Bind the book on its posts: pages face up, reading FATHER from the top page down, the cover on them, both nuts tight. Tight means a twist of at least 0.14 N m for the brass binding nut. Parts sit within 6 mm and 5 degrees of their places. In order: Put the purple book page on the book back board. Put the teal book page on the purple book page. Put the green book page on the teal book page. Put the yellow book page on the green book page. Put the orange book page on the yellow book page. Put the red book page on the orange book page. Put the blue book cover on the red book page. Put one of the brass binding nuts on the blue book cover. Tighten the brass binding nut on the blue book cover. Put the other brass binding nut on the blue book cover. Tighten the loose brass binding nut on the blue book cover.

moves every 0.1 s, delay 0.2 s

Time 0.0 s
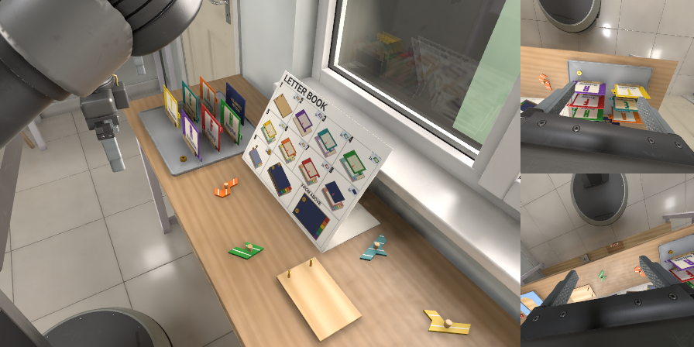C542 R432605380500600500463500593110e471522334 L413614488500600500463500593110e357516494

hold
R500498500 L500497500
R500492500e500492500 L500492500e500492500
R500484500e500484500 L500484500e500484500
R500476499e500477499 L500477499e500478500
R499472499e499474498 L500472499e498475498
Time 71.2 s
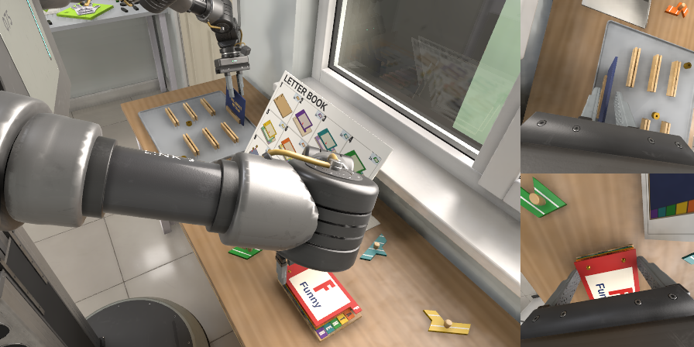C542 R523678363501600500587499550101e516574313 L478662529514589457413490451019e431568505

hold
L500499500
R500495499 L500496500
R500487499 L500490500
R499474500 L502476501
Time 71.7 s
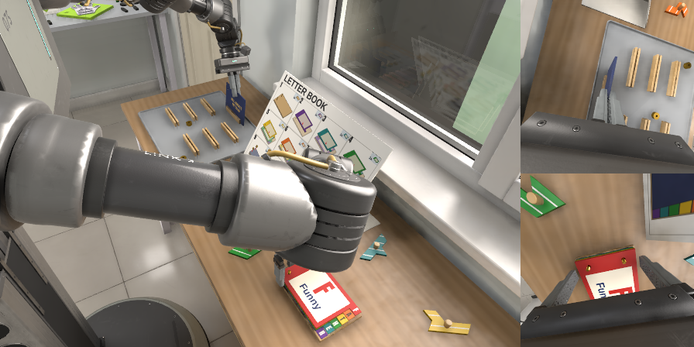C542 R523678364501600500587499550110e516574314 L478662529514589457413490451003e431568505

R498464502501498499500 L503463501
R493457508504493498500 L504449501499499500500
R487454515507487497500 L504441496498497501500
R478456525509482495500 L502444482494492504500
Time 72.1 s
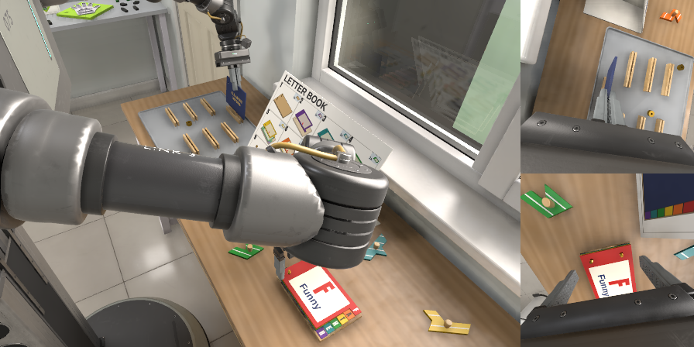C542 R523669364501600500586499551110e518569311 L478654529514589457414490451003e430560508

R470460534511478494500 L500454465489486506500
R464466541512476494500 L498471447484480508500
R460471544512476494500 L497485435481476509500
R458476546512476494500 L497495429480475510500
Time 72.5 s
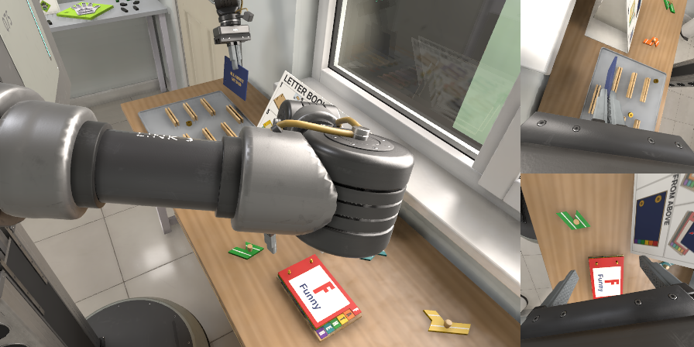C542 R515652373507599513572486568110e520559309 L479632522515587452420483443003e423542513

R457479547512476494500 L498499429480475510500
R456481547513476495500 L498502428479474510500
R456483547513476495500e495501528 L498503428479473510500
R455484547513476494500e494504529 L498504429480473510500
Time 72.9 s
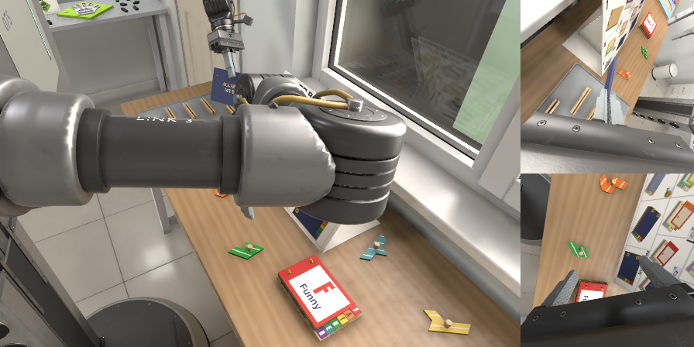C542 R498641391508594532543468584110e520557317 L478629496523575438446457428003e406547519

R455486547512477494500 L498505429480474510500
R456489544511480495500 L498506432480475509500
R460491541510483496500 L499506435482477508500
R466493534506488497500 L499505444486483506500
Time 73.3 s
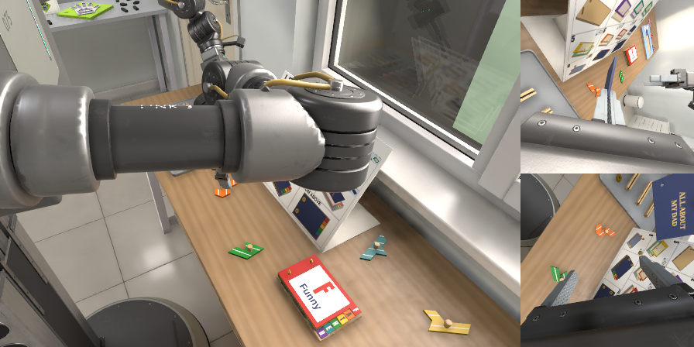C542 R478634412500586551508449586110e516560332 L478631464539560430485430431003e393561521

R473496526503494498500 L498504456491489504500
R482497518 L498503470
R488499512 L499502482
R495499505 L500500492
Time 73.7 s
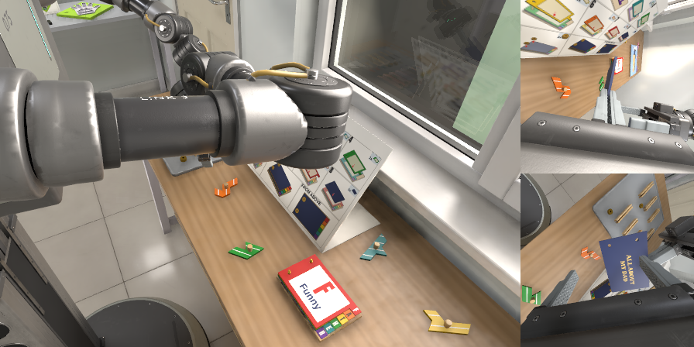C542 R466632424496582557494443582110e512561341 L477633445549552430503419441003e393567519

hold
hold
hold
hold
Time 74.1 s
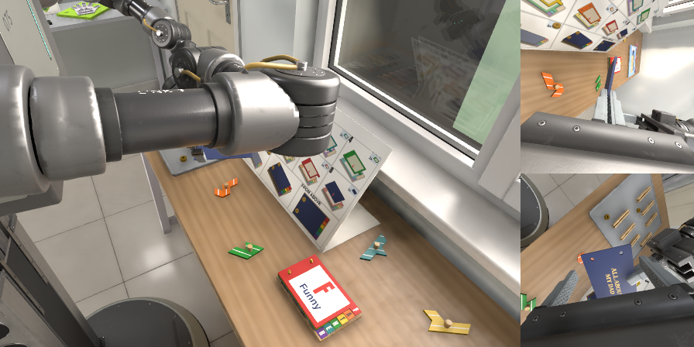C542 R463632428496582557493443582110e511562346 L477633440550552430504418442003e394569518

hold
R500500500
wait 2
R499505504
R499510508
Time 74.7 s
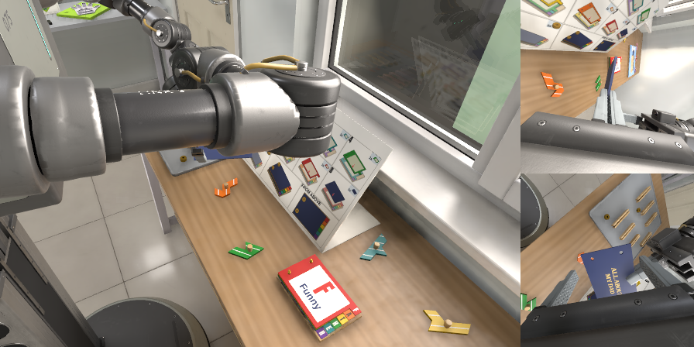C542 R463632427496582557493443582110e511562345 L477633440550552430504418442003e394569518

R499514511
R499514510 L500500500
R499512508500500499500
R499508505501500499485
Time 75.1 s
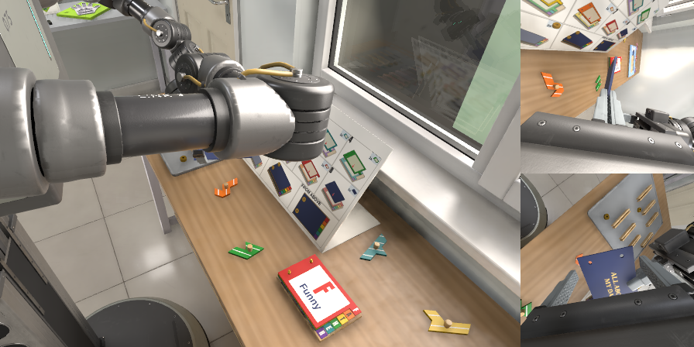C542 R463636431496582557493443582110e509564347 L477633440550552430504418442003e394569518

R500504503
hold
hold
L500500499500500500515
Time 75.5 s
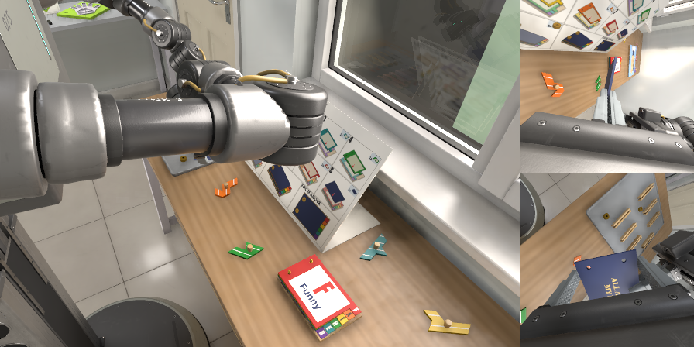C542 R462639433497582558493442581102e508568348 L477633440550552430504418442003e394569518

hold
R500500500500500500490
hold
L500499501
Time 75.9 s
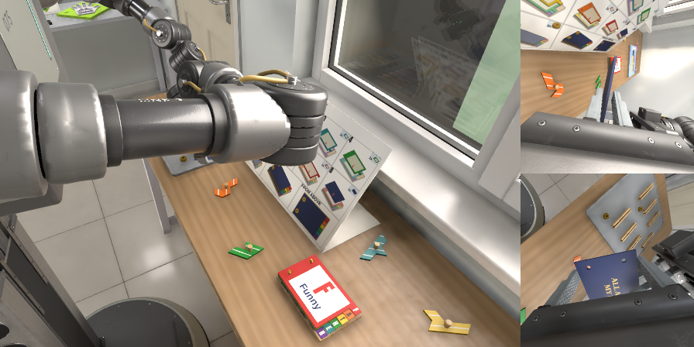C542 R463639433497582558493442581101e508568348 L477633440550552430504418442018e394569518

L499496505
R500499499499501500500 L498493512500499501500e495490503
R504500494498503501500 L495488523500498504500e488482506
R511500487497506502500 L490486535500496508516
R524502473494512503500 L481492546501490517500
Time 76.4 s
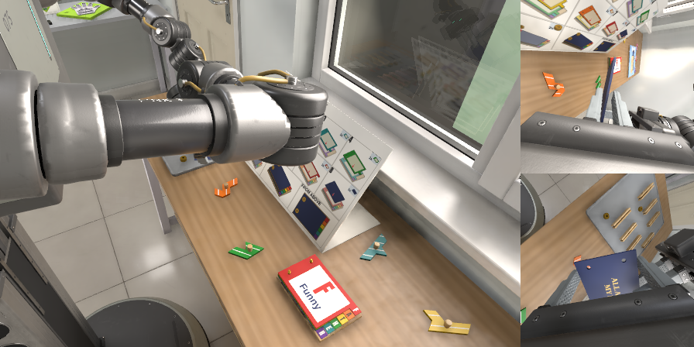C542 R463639433497582557494443582101e508567348 L477632442550552431505418442018e393568519

R536503461491518505500 L473499553502485525500
R544505451489522506500 L467505557504480530500
R548506446487524507500 L465510560505477533500
R549508445487524507500 L464515560506474532500
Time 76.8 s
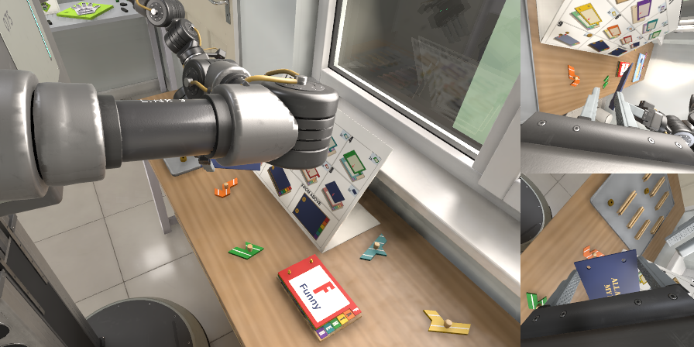C542 R473640421502587549513451586101e513564339 L468629463545566439535425444034e380556522

R549510445486525507500 L463519561507472531500
R548511445486525507500 L464525559509471529500
R546512446487525507500 L466530556510470526500e504497501
R546514446487524507500 L469538552512469524500
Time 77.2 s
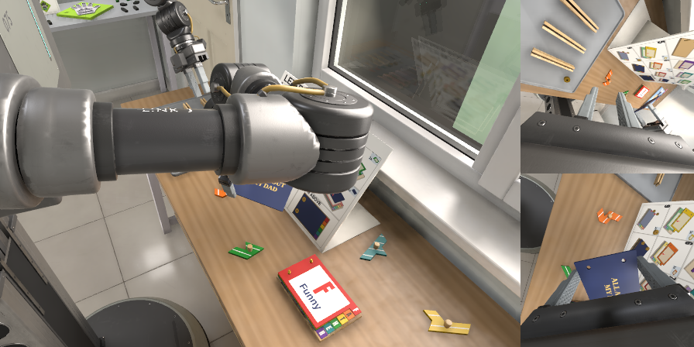C542 R491643402507594534543467584101e517561328 L455634484533584457576449458034e375552522

R545517446487524507500 L472544547513468522500
R543521449487523506500 L476552538514468520500
R538524454488521506500 L481555530515470517500
R529525465491516504500 L487550519512477512500
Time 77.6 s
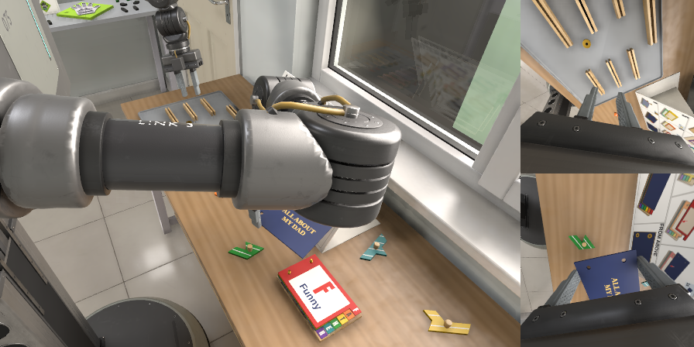C542 R509648380505599514572487569101e519559315 L443648505515597480598483492034e377553522

R520523476495510502500 L493540511508485507500
R511517487 L496526504505493504500
R505510494 L498515501
R502504498 L499506500
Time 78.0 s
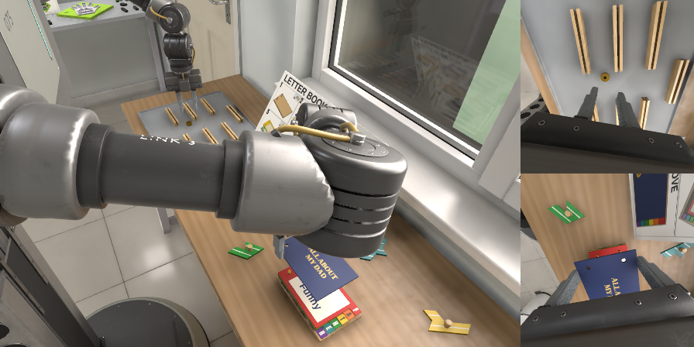C542 R522658365500600501586500551101e519563310 L437667514501600498597499523034e387561521

R501501499500500500500
R500500500
hold
hold
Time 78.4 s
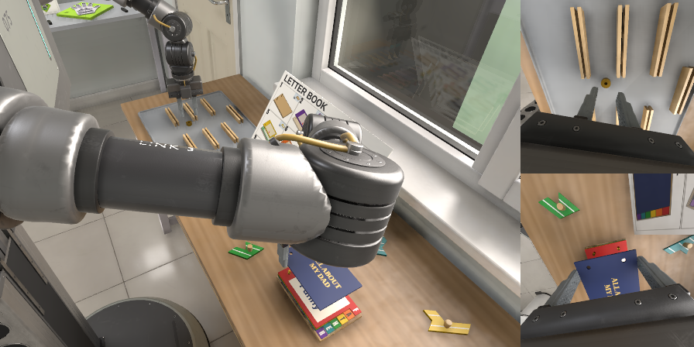C542 R523661363500600500586500550101e519564309 L436671514500600500597500525034e389564520

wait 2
R500506500 L499504500
R500512500 L498508501
R500520500499500500500 L497513502
R500525500 L497516503
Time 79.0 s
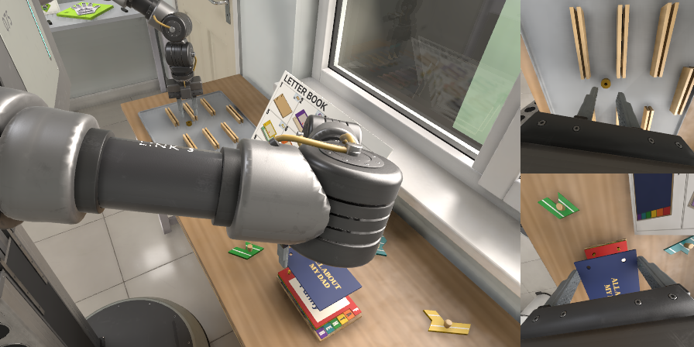C542 R523662364500600500586500550101e519565309 L436672514500600500597500525034e389564520

R500525500 L497517502
R499521499 L498515501
R500516500 L499512500e505505498
R499512500 L500509500e505502499
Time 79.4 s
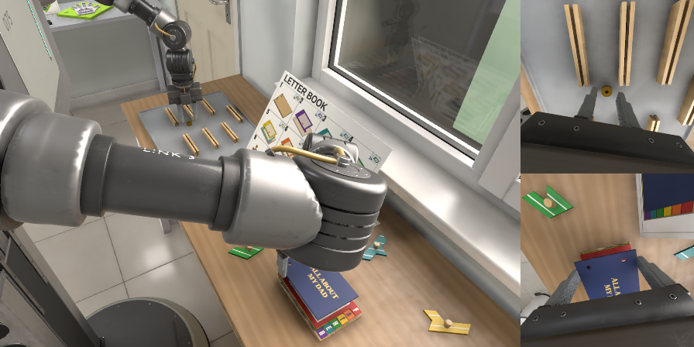C542 R523673364500600499586500550101e517572312 L435679515500600500597500525034e390568519

R500508500 L501506500500500499500
R500505500 L500503500
L499501500
hold
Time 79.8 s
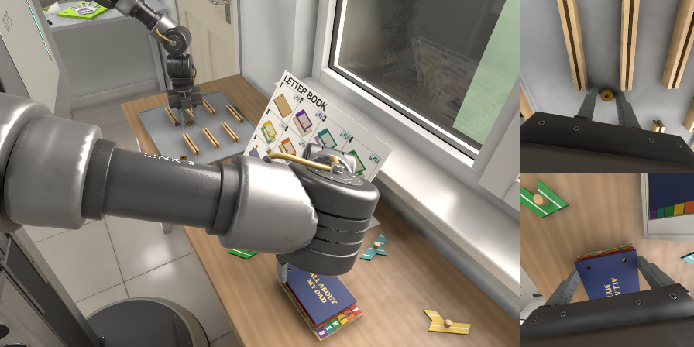C542 R523676364500600500586500550101e516574313 L435682515500600500597500525034e392569519

hold
R500502500 L500500500
R500504500500500500514 L500500500500500500475
R499504500
hold
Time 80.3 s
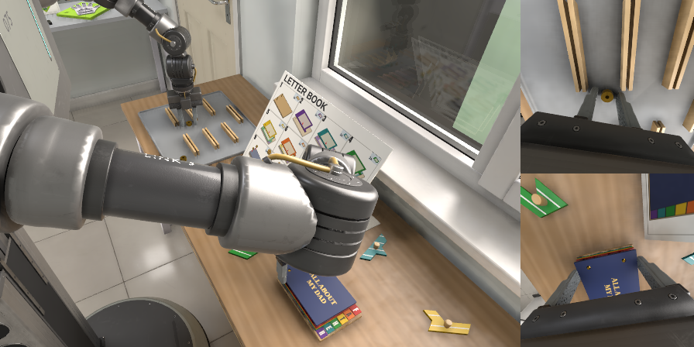C542 R523677364500600500586500550101e516575313 L435682515500600500597500525034e392569519

hold
R500499499 L500499500
R500495499 L500495500
R501489500 L500490500500498500500
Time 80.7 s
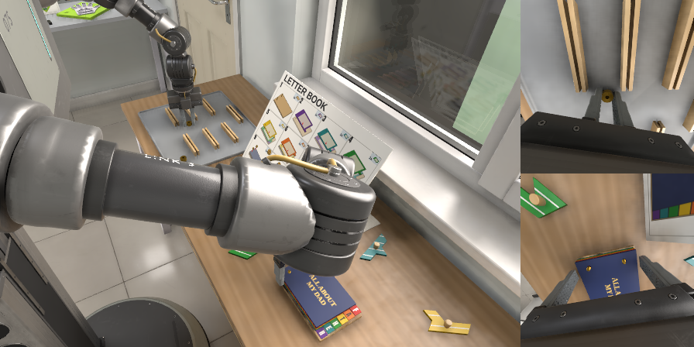C542 R523678364500600499586500550110e516575313 L435682515500600500597500525020e392569519

R501480500 L500482499500490500500
R500473500501501501500 L499476499500481500500
R499470501505505502500 L499472499500469500500
R498474502509510504460 L499472497500459500500
